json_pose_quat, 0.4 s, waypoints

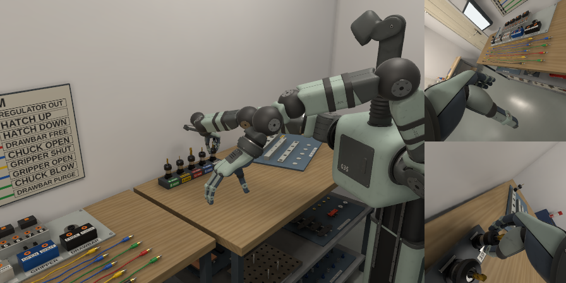R 345 -713 945, -1 1 -100, -88 -48 0, 29, tips 7 18 104, 21 57 105, 7 62 106, -8 36 47. L 570 72 1155, 0 0 -100, -100 0 0, 81, tips 13 10 103, 18 -89 104, 3 -89 105, -11 -90 102. Base. Camera 848 796 1579, -30 -89 -35, -94 33 -3
{"right": {"position": [0.345, -0.713, 0.945], "rotation": [0.003, -0.861, 0.509, 0.006], "gripper": 0.029, "thumb": [0.007, 0.018, 0.104], "index": [0.021, 0.057, 0.105], "middle": [0.007, 0.062, 0.106], "ring": [-0.008, 0.036, 0.047]}, "left": {"position": [0.570, 0.072, 1.155], "rotation": [0.001, 0.707, -0.707, -0.001], "gripper": 0.081, "thumb": [0.013, 0.010, 0.103], "index": [0.018, -0.089, 0.104], "middle": [0.003, -0.089, 0.105], "ring": [-0.011, -0.090, 0.102]}, "base": [0.000, 0.000, 0.000]}

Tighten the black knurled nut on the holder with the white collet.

{"right": {"position": [0.344, -0.713, 0.945], "rotation": [0.003, -0.861, 0.509, 0.007], "gripper": 0.045, "thumb": [0.011, 0.010, 0.105], "index": [0.021, 0.068, 0.105], "middle": [0.005, 0.069, 0.106], "ring": [-0.008, 0.034, 0.051]}, "left": {"rotation": [0.000, 0.707, -0.707, -0.001]}}
